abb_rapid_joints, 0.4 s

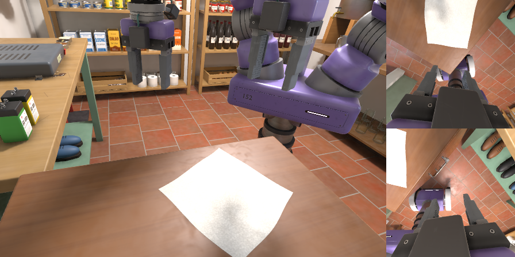R joints 4 22 -5 100 -21 57 -7, 449 -279 952, -1 2 -100, 16 -99 -2, 58. L joints -34 35 -2 90 -18 67 20, 434 -32 1010, 0 1 -100, -35 -94 -1, 58. Torso joints 169. Camera 835 11 1137, -76 -35 -54, -45 89 6
T_ROB_R: MoveAbsJ [4.4,22.0,-4.5,100.1,-20.6,57.2,-6.7], vmax, fine, tool0;
T_ROB_R: g_MoveTo 57.9;
T_ROB_L: MoveAbsJ [-34.5,35.1,-2.4,89.7,-17.6,67.4,20.1], vmax, fine, tool0;
T_ROB_L: g_MoveTo 58.3;
Set_torso [169.1];

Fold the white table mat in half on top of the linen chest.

T_ROB_R: MoveAbsJ [1.5,34.8,-1.8,87.7,-20.6,58.7,-8.3], vmax, fine, tool0;
T_ROB_R: g_MoveTo 39.9;
T_ROB_L: MoveAbsJ [-33.2,41.2,0.7,91.0,-21.5,60.4,9.1], vmax, fine, tool0;
T_ROB_L: g_MoveTo 40.3;
